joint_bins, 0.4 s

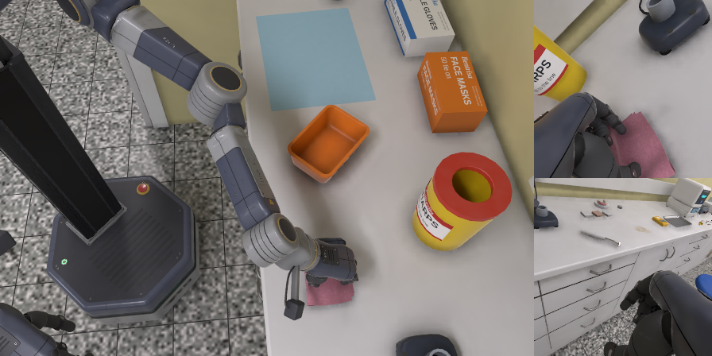R joints 74 88 -83 118 65 -59 66, 489 -222 173, 14 33 -93, 98 -18 9, 28, tips 15 17 124, 15 77 125, 7 44 75, -10 40 66, -22 39 59. L joints 1 73 -66 31 24 -76 77, 716 146 17, 1 1 -100, -72 -69 -1, 24, tips 15 -19 124, 15 -73 125, 6 -43 74, -10 -40 66, -21 -39 59. Torso joints 568. Camera 790 -129 900, -31 37 -87, 77 64 -1

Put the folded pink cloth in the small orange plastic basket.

128 128 128 128 128 128 128 76 128 128 128 128 128 128 128 128 128 128 128 128 128 128 128 128 128 128 128 128 128 128 47 128 124 128 128 131 128 128 128 128 128 128 128 128 128 128 128
